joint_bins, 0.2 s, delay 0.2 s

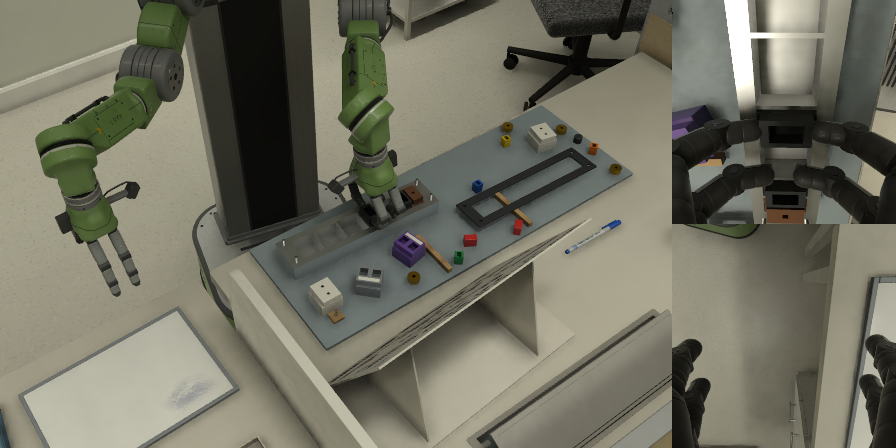R joints 35 -16 61 65 124 143 74, 407 -428 92, 0 0 -100, 97 25 0, 126, tips 18 -74 147, 18 74 147, -18 74 147, -18 -74 147. L joints -22 -22 76 43 37 -123 72, 455 74 49, 0 11 -99, -99 -14 -2, 32, tips 19 25 132, 18 -23 132, -18 -14 129, -18 15 129. Torso joints 689. Base. Camera 1370 -361 1129, -63 24 -74, 37 93 -2

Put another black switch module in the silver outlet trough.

128 128 128 128 128 128 128 255 128 128 128 128 128 128 128 128 128 128 128 128 128 128 128 128 128 128 128 34 128 126 127 128 130 127 128 131 127 128 126 127 128 128 128 128
